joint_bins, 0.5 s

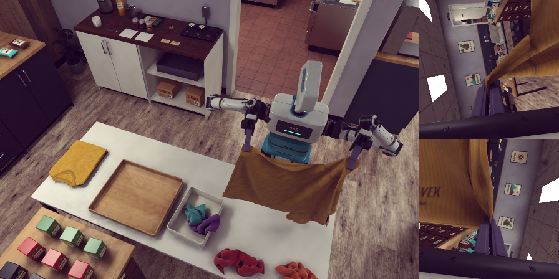R joints 123 56 -75 118 62 -74 -31, 540 -192 619, 97 16 -21, 20 4 98, 3. L joints 127 55 -68 101 74 -75 -51, 542 251 705, 96 -17 -21, -20 4 -98, 3. Torso joints 399. Base. Camera 1392 -44 1721, -59 -23 -77, -36 93 -1

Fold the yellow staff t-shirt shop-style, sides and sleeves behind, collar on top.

128 128 128 128 128 128 128 0 128 128 128 128 128 128 128 0 128 128 128 128
